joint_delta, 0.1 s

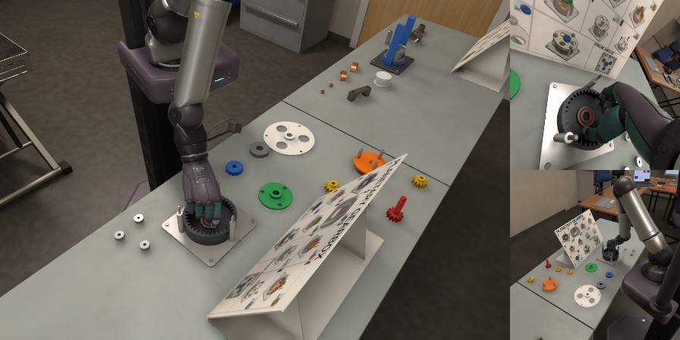R joints -6 43 -28 126 -35 -30 40, 466 -117 832, 0 -1 -100, 97 -22 0, 35, tips 15 12 124, 15 81 126, 6 44 74, -10 40 66, -21 39 59. Torso joints 690. Base. Camera 941 -363 1518, -56 43 -71, 56 83 7

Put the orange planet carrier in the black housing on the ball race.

R512379530520411590532499t500500501i500500500m500500500r500501500l500500499
